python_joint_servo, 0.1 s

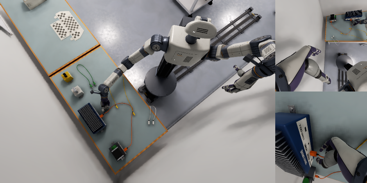R joints 15 37 18 67 57 -60 135, 618 -573 50, 97 18 -14, -13 -5 -99, 13, tips 15 27 124, 15 68 126, 6 43 69, -10 42 61, -21 39 55. L joints 164 18 -128 53 153 -115 28, 385 154 721, -48 -8 -87, -87 16 46, 96, tips 15 12 123, 21 -106 124, 4 -106 125, -13 -107 122, -28 -104 102. Torso joints 770. Base. Camera 730 -309 1450, -24 1 -97, -17 98 5
right.servo_j([0.269, 0.642, 0.308, 1.177, 0.996, -1.055, 2.356])
right.gripper.move(0.013)
right.move_thumb(0.015, 0.027, 0.124)
right.move_index(0.015, 0.068, 0.126)
right.move_middle(0.006, 0.043, 0.069)
right.move_ring(-0.010, 0.042, 0.061)
right.move_little(-0.021, 0.039, 0.055)
left.servo_j([2.858, 0.322, -2.232, 0.926, 2.679, -2.010, 0.485])
left.gripper.move(0.096)
left.move_thumb(0.015, 0.012, 0.123)
left.move_index(0.021, -0.106, 0.124)
left.move_middle(0.004, -0.106, 0.125)
left.move_ring(-0.013, -0.107, 0.122)
left.move_little(-0.028, -0.104, 0.102)
torso.move(0.770)
base.move(0.000, 0.000, 0.000)

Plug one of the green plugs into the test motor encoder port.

right.servo_j([0.242, 0.719, 0.288, 1.218, 1.024, -1.152, 2.265])
right.move_index(0.015, 0.067, 0.126)
right.move_middle(0.006, 0.043, 0.071)
right.move_ring(-0.010, 0.039, 0.064)
right.move_little(-0.021, 0.039, 0.057)
left.servo_j([2.857, 0.320, -2.232, 0.925, 2.678, -2.010, 0.484])
